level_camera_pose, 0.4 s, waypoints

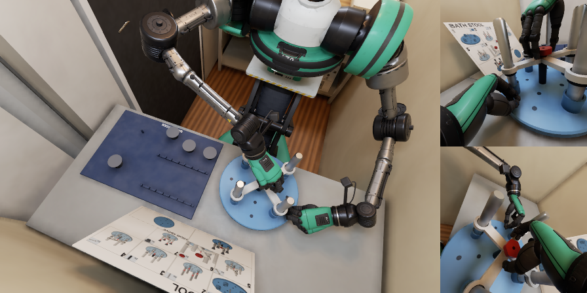R 162 672 229, 2 100 0, 68 -2 -74, 58, tips 15 10 125, 24 83 126, 6 83 125, -10 40 66, -22 39 59. L 254 766 148, -44 83 35, 87 29 40, 0, tips 16 -45 123, 23 -51 125, 6 -48 123, -10 -43 56, -22 -42 51. Base. Camera 804, 2 89 45, 100 -2 0
R540668307502600500568498426058t500500500i500500500m500500500r500500500l500500500 L563691287456583535587529540000t500500500i500500500m500500500r500500500l500500500 B500500500

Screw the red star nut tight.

R540668307503600500598497479058m500499500r500501499l501500500 L564693287456583536587528541000t502484493i498509496m499506498l501501501
